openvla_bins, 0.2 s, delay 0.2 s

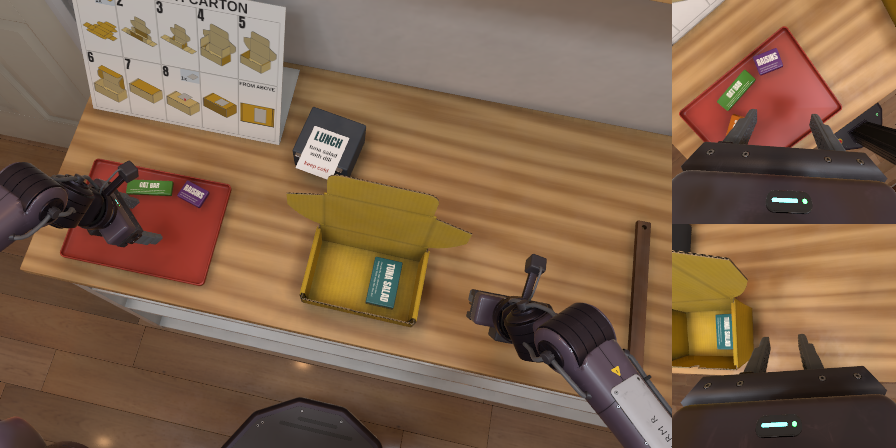R 263 130 1013, -5 -9 99, 98 20 7, 40. L -359 -6 1088, 26 13 96, 58 77 -26, 76. Base. Camera 2023, 0 -32 -95

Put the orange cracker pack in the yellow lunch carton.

128 128 128 128 128 128 93 88 123 138 128 135 143 177 128 128 128
